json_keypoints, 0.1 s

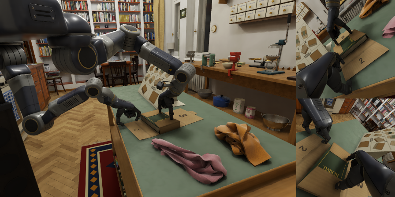R 409 -355 45, 0 0 -100, 53 85 0, 58, tips 18 -2 125, 14 97 126, 6 44 68, -10 41 60, -22 40 55. L 305 -213 13, 10 -7 -99, -80 59 -12, 37, tips 15 -11 113, 15 -82 115, 7 -44 74, -10 -40 66, -21 -39 59. Base. Camera -268 -640 368, 83 46 -32, 48 -88 -4
{"right": {"points": [408.9, -354.7, 165.2, 388.2, -388.2, 45.3, 429.3, -322.1, 45.0], "thumb": [17.8, -2.4, 125.1], "index": [14.2, 97.5, 125.9], "middle": [6.4, 43.6, 67.8], "ring": [-9.8, 41.3, 60.2], "little": [-21.7, 40.1, 54.6]}, "left": {"points": [293.6, -204.6, 131.7, 282.4, -196.5, 9.1, 328.1, -230.2, 16.1], "thumb": [15.0, -10.7, 113.5], "index": [14.9, -82.4, 114.7], "middle": [6.7, -43.5, 74.0], "ring": [-9.8, -40.3, 66.0], "little": [-20.9, -39.2, 59.3]}, "base": [0.0, 0.0, 0.000]}

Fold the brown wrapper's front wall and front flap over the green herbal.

{"right": {"points": [406.2, -359.7, 159.1, 387.2, -390.6, 39.1, 425.5, -328.6, 39.1], "thumb": [14.8, 1.2, 126.1], "index": [15.2, 92.4, 126.8], "middle": [6.4, 43.7, 68.1], "ring": [-9.8, 41.4, 61.3], "little": [-21.4, 40.1, 54.8]}, "left": {"points": [296.4, -206.8, 125.0, 285.2, -198.7, 2.3, 331.0, -232.6, 9.4], "thumb": [14.6, -10.2, 113.4], "index": [14.8, -81.6, 114.9], "middle": [6.2, -43.5, 74.0], "ring": [-9.9, -40.3, 66.6], "little": [-21.0, -39.3, 59.1]}}
